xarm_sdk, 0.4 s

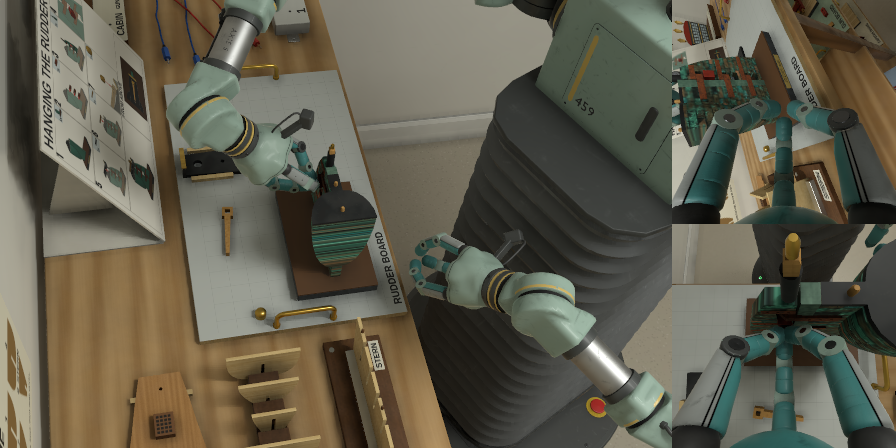R 428 -257 143, -61 28 -74, 70 63 -34, 0, tips 0 -6 147, 6 4 147, -6 4 148. L 346 -61 100, 6 -83 -55, -73 34 -60, 9, tips 0 12 146, 11 -6 147, -11 -6 147. Base. Camera 975 382 1215, -41 -42 -81, -80 60 9
right.set_servo_cartesian([428.1, -257.1, 143.4, -155.5, -35.5, 117.2])
right.set_gripper_position(0)
right.move_thumb(0.0, -6.3, 146.9)
right.move_index(6.3, 3.5, 147.0)
right.move_middle(-5.6, 3.7, 147.5)
left.set_servo_cartesian([345.8, -61.2, 100.3, -132.6, -35.8, -147.5])
left.set_gripper_position(51)
left.move_thumb(0.0, 12.3, 146.3)
left.move_index(10.6, -6.2, 146.5)
left.move_middle(-10.7, -6.2, 146.5)
base.move(0.0, 0.0, 0.0)

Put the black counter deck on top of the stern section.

right.set_servo_cartesian([459.2, -282.3, 154.5, -157.8, -33.1, 118.5])
right.move_thumb(0.0, 2.9, 140.9)
right.move_index(-5.8, -3.4, 139.0)
right.move_middle(6.6, -4.2, 138.5)
left.set_servo_cartesian([345.7, -61.2, 100.4, -132.4, -35.9, -147.6])
left.set_gripper_position(54)
left.move_thumb(0.0, 13.0, 146.3)
left.move_index(10.4, -6.5, 146.5)
left.move_middle(-10.4, -6.5, 146.5)
base.move(0.0, 0.1, 0.0)
